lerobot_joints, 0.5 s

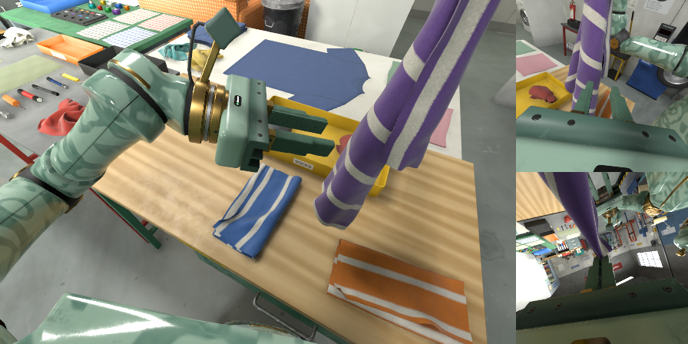R joints 83 20 -5 96 161 -134 -130, 396 -130 1425, -9 92 -38, -99 -4 14, 2. L joints 54 33 -41 140 88 -64 26, 342 -26 1217, 18 -95 -26, -98 -18 0, 30. Torso joints 376. Base. Head 10 52. Camera 127 13 1406, 61 11 -79, 17 -99 0
{"right_j1.pos": 83.2, "right_j2.pos": 20.0, "right_j3.pos": -5.0, "right_j4.pos": 96.1, "right_j5.pos": 161.3, "right_j6.pos": -134.2, "right_j7.pos": -130.3, "right_grip.pos": 2, "left_j1.pos": 53.6, "left_j2.pos": 33.4, "left_j3.pos": -41.4, "left_j4.pos": 139.9, "left_j5.pos": 88.1, "left_j6.pos": -63.9, "left_j7.pos": 26.2, "left_grip.pos": 27, "t1.pos": 375.9, "forward.pos": 0.0, "left.pos": 0.0, "turn_left.pos": 0.0, "pan.pos": 9.9, "tilt.pos": 52.0}

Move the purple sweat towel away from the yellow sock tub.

{"right_j1.pos": 83.2, "right_j2.pos": 20.0, "right_j3.pos": -5.0, "right_j4.pos": 96.1, "right_j5.pos": 161.2, "right_j6.pos": -134.2, "right_j7.pos": -130.3, "right_grip.pos": 4, "left_j1.pos": 52.9, "left_j2.pos": 30.6, "left_j3.pos": -43.5, "left_j4.pos": 143.8, "left_j5.pos": 77.9, "left_j6.pos": -67.2, "left_j7.pos": 36.5, "left_grip.pos": 27, "t1.pos": 375.9, "forward.pos": 0.0, "left.pos": 0.2, "turn_left.pos": 0.0, "pan.pos": 9.9, "tilt.pos": 52.0}
